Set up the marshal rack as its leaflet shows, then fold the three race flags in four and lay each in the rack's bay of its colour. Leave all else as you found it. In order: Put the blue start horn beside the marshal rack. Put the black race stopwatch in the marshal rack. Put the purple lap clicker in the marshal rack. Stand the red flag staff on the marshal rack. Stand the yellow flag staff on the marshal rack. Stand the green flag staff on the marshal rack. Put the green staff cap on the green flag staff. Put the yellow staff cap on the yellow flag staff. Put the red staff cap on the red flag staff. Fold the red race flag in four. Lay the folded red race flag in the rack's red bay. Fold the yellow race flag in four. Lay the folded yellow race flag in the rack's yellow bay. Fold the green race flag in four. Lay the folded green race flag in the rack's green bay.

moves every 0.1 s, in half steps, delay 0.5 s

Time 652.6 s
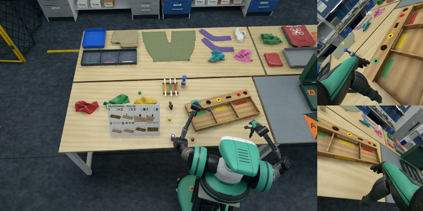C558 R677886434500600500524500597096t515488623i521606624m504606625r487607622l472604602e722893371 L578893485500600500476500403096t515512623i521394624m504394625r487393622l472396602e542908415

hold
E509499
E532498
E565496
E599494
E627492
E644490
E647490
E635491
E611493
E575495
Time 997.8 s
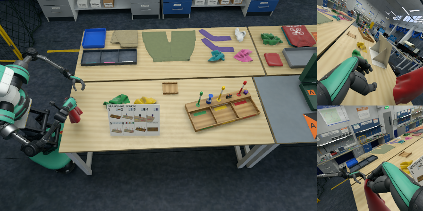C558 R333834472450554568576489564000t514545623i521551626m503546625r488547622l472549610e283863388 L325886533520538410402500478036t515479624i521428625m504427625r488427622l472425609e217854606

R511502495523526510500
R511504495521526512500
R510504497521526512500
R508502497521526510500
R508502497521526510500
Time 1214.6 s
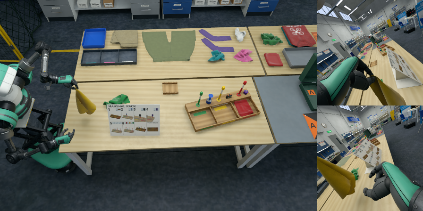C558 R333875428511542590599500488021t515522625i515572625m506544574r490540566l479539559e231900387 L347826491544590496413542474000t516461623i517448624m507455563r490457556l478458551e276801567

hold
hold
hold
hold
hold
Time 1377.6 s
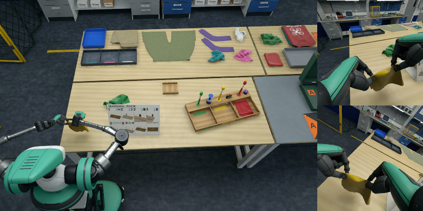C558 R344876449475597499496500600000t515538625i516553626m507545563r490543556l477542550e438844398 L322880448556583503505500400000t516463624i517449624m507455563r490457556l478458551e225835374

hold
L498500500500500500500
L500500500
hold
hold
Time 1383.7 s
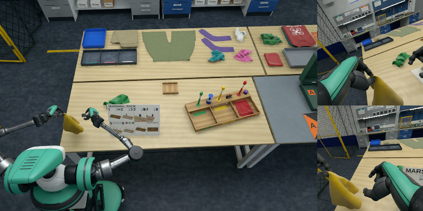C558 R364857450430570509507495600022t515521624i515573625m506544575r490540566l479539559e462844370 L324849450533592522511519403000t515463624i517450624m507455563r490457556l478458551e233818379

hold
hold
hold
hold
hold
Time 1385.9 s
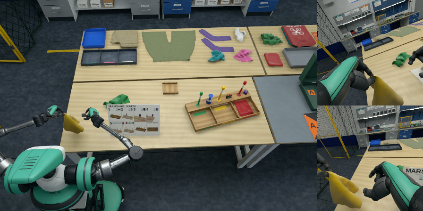C558 R364857450430570509507495600022t515521624i515573625m506544575r490540566l479539559e462844370 L324849450533592522511519403000t515463624i517450624m507455563r490457556l478458551e233818379

Lt505463481i507533479 B452509501
B465506500
B481503500
hold
hold
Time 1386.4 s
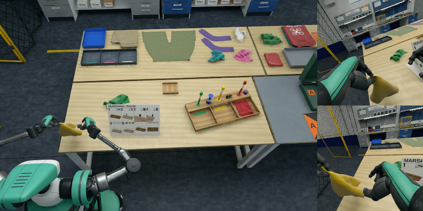C558 R360856427430570509507495600022t515521624i515573625m506544575r490540566l479539559e459844351 L320849427533592522511520403000t515463624i517450624m507455563r490457556l478458551e230818359

hold
hold
hold
hold
hold
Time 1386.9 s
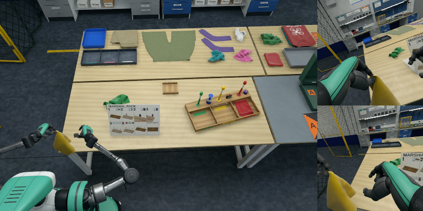C558 R359856415430570509507495600022t515521624i515573625m506544575r490540566l479539559e457844336 L318849415533592522512520403000t515463624i517450625m507455563r490457556l478458551e228818344

hold
hold
Re498512502
Re494528504
Re490542507
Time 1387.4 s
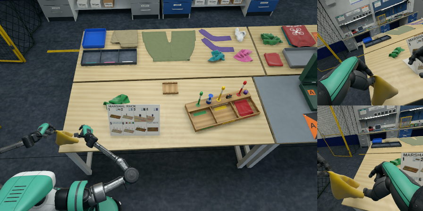C558 R358856415430570509507495600022t515521624i515573625m506544575r490540566l479539559e457844336 L318849415533592522511520403000t515463624i517450625m507455563r490457556l478458551e228818344

Re488548507
Re483556509
Re478560509
Re471566511
Re465570512
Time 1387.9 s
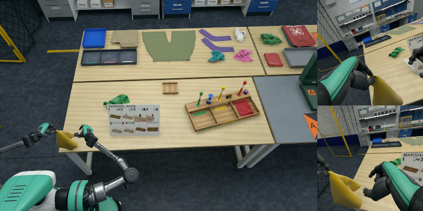C558 R359856415430571508507495600022t515521624i515573625m506544575r490540566l479539559e457847336 L318849415533592522511520403000t515463624i517450625m507455563r490457556l478458551e228818344

R498500500e457574512
Re447576513
Re437578513
Re429578512
Re421572512
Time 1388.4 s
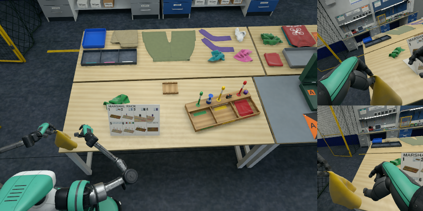C558 R359857415430570508507495600022t515521624i515573625m506544575r490540566l479539559e452861338 L318849415533592522511519403000t515463624i517450625m507455563r490457556l478458551e228818344

Re415566512
Re407560513
Re403552511
R498498500e397544511
Re395534509
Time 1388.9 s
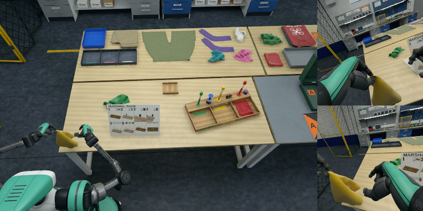C558 R359857415429570508507495600022t515521624i515573625m506544575r490540566l479539559e438880341 L318849415533592522511519403000t515463624i517450625m507455563r490457556l478458551e228818344

Re394526506
R498498498e418514506
Re458506504
hold
hold
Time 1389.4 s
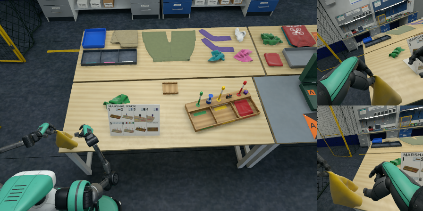C558 R359857415429570508507495600022t515521624i515573625m506544575r490540566l479539559e415894344 L318849415533592522511519403000t515463624i517450625m507455563r490457556l478458551e228818344

hold
hold
hold
hold
hold
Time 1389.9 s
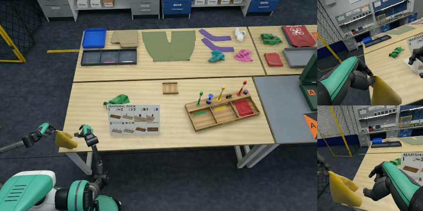C558 R359857415429570508507495600022t515521624i515573625m506544575r490540566l479539559e399898345 L318849415533592522511519403000t515463624i517450625m507455563r490457556l478458551e228818344

hold
hold
R504506502500496504500 L502496500502512502500
R506512504498492508500e515504489 L502494498504524506500
R508516504495488512500e521504487 L502494500504532506500
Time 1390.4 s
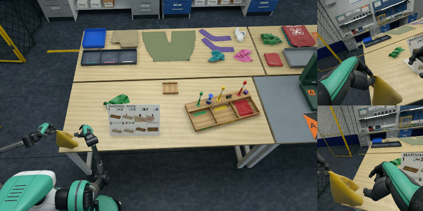C558 R358857415430570508507495600022t515521624i515573625m506544575r490540566l479539559e399898345 L318849415533592522511519403000t515463624i517450625m507455563r490457556l478458551e228818344

R508514504495488512500e523504489 L504494500504532506500
R508516502495488512500e519504489 L504494500504532506500
R508514504497490510500e519504489 L504492500506532506500
R508514504497490510500e519504489 L502492500506530506500
R506516502495490510500e517504489 L502494498506530506500
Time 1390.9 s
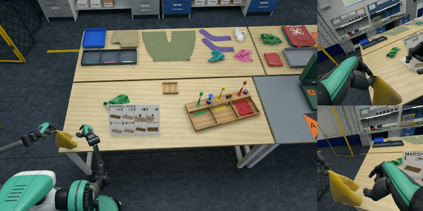C558 R359858416427568505503496600022t515521624i515573625m506544575r490540566l479539559e400898344 L319849415532592520501521402000t515463624i517450625m507455563r490457556l478458551e227819343

R504516500497490512500e515504487 L502494496506532506500
R504516500497492512500e515506485 L500494494506532504500
R504516498499492510500e515506483 L500494494506532504500
R504514498499492510500e515506485 L500492494508532504500
R504514498499492510500 L500492494508532504500
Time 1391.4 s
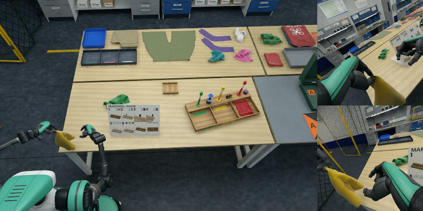C558 R361862416421561495494499600022t515521624i515573625m506544575r490540566l479539559e405899341 L319847415532594515473524407000t515463624i517450625m507455563r490457556l478458551e225821341

R504516500497494512500 L498494494506532504500
R504514500497494512500 L498492494506532502500
R504514500497492512500 L498494494508532502500
R504516498497492510500 L498494494508532502500
R504516498497492510500 L500494494508532502500
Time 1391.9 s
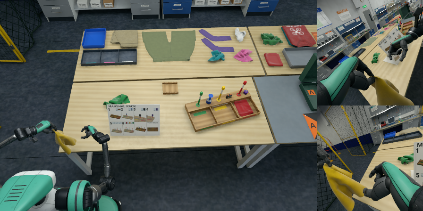C558 R362865416416553488486500599022t515521624i515573625m506544575r490540566l479539559e409900338 L320846413531594512447527420000t515463624i517450625m507455563r490457556l478458551e224823340

R504514500497494510500e502504492 L500494494508532500500
R504514500497492510500e508502492 L500494492508532500500
R504514498497492510500e513500491 L498494492508532500500
R504514498497492512500e513500491 L500492494508534500500
R504516500497494512500 L500492494508534500500
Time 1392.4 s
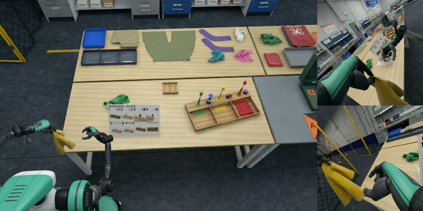C558 R362869416412545482480500598022t515521624i515573625m506544575r490540566l479539559e407902335 L319844412531595509426530439000t516463624i517450625m507455563r490457556l478458551e224826341

R504516500497494510500 L500494494508532500500
R504514500497494510500 L500494494508532500500
R504516500497492510500 L498494494508532498500e513504515
R504516498495492510500 L498494494508532496500
R504514498495492510500 L498494494508532496500
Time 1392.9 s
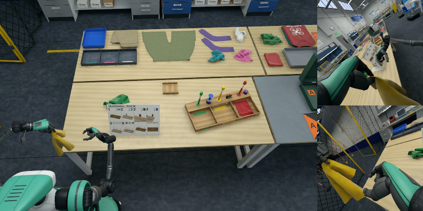C558 R363873415410536475473500596022t515521624i515573625m506544575r490540566l479539559e409902333 L319842410533594507412533465000t516462624i517450625m507455563r490457556l478458551e225830344

R504516498495492510500 L498494494506532496500
R504514500497492510500 L498494494506532498500
R504514502497494510500 L498494496508532498500
R502512500497494510500 L500494496508532498500
R502508500 L500496496504520498500i507534479
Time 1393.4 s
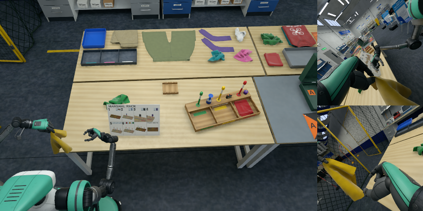C558 R364876415409527469467501595022t515521624i515573625m506544575r490540566l479539559e408903333 L319841409536593504407536493000t516462624i517450625m507455563r490457556l478458551e228832348

hold
L500500500500502500500
R498498498 Lt504463481
L500498500500500500500
hold
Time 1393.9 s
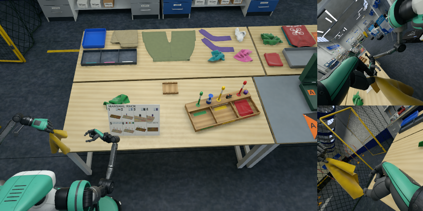C558 R365880415409518462462500592022t515521624i515573625m506544575r490540566l479539559e407903333 L319840407538592500410537522000t516462624i517449625m507455563r490457556l478458551e234834353

Lt504462480i507534478
L500500498
hold
hold
hold
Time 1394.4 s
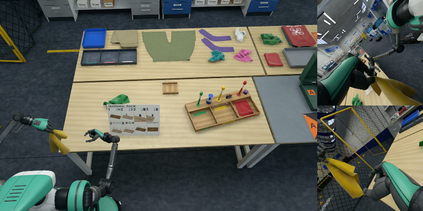C558 R365880415409518462462500592022t515521624i515573625m506544575r490540566l479539559e407903333 L319840407538592500410537523000t516463624i517450625m507455563r490457556l478458551e235834354

hold
hold
hold
hold
hold
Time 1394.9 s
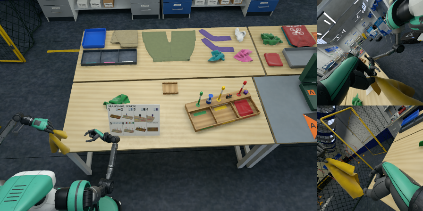C558 R365880415409518462462500592022t515521624i515573625m506544575r490540566l479539559e407903333 L319840407538592500410537523000t516462624i517450625m507455563r490457556l478458551e234834354

R490492501498490502500 L496498492500508500500
R478486505498480504500e510486533 L491498485502518498500
R472482507498476504500e518478541 L489498481502522498500e504498504
R474486507498478502500 L489498481502522496500
R474482507500478502500 L491494480502522498500
